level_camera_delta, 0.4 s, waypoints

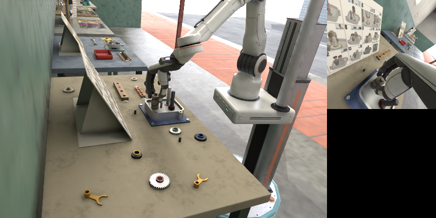R 7 438 995, -2 100 1, -64 -2 77, 30, tips 21 39 177, 34 91 178, 9 90 178, -15 61 79, -31 60 72. Base. Camera 534, 4 45 89, 100 -9 0

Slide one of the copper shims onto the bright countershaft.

R500500500500500500514t500494500i499508500m500508500r500497511l501497508
